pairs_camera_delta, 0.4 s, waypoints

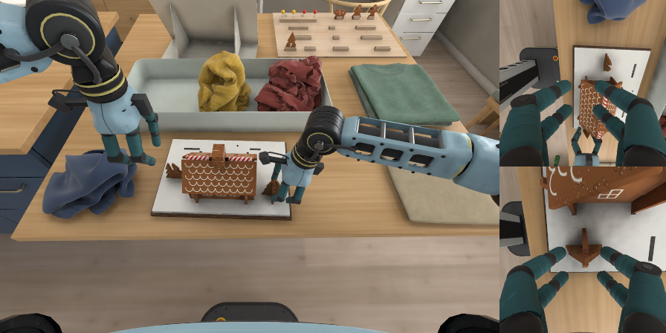R 82 56 593, -23 55 81, 3 -82 57, 41, tips 19 -28 131, 19 29 131, -19 28 131, -19 -28 131. L -200 -31 436, 0 57 82, 0 -82 57, 28, tips 19 22 131, 19 -22 131, -19 -22 131, -19 22 131. Base. Head 0 55. Camera 580, 0 -57 -82

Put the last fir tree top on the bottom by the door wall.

R: position x=+1 y=-25 z=-37 rotation rx=-0.5 ry=+0.4 rz=-0.3 grip=-2 thumb thumb_x=+0 thumb_y=+1 thumb_z=+0 index index_x=+0 index_y=-1 index_z=+0 middle middle_x=+0 middle_y=+0 middle_z=+0 ring ring_x=+0 ring_y=+0 ring_z=+0 | L: position x=+0 y=+0 z=+0 grip=-1 thumb thumb_x=+0 thumb_y=+1 thumb_z=+1 index index_x=+0 index_y=+0 index_z=+0 middle middle_x=+0 middle_y=+1 middle_z=+0 ring ring_x=+0 ring_y=+0 ring_z=+0 | base forward=+0 left=+0 turn_left=+0.0
